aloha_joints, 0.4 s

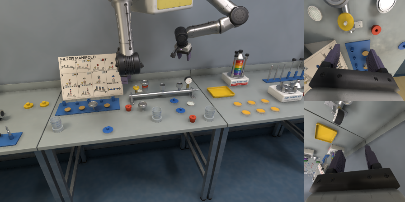R joints -57 23 -38 136 -42 -92 123, -10 -209 280, 9 -41 -91, 98 21 0, 53. L joints -26 15 -30 116 0 -87 69, 175 140 173, -1 0 -100, -58 82 1, 70. Torso joints 683. Base. Camera -786 846 732, 61 -59 -52, -70 -71 -1
[-0.447, 0.267, -0.524, 2.019, -0.008, -1.512, 1.198, 0.74, -1.002, 0.400, -0.666, 2.367, -0.739, -1.605, 2.154, 0.57, 0.683, 0.000, 0.000, 0.000]

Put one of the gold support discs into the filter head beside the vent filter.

[-0.390, 0.381, -0.399, 1.955, 0.173, -1.451, 1.113, 0.62, -1.002, 0.399, -0.666, 2.366, -0.740, -1.606, 2.153, 0.57, 0.683, 0.000, 0.000, 0.000]
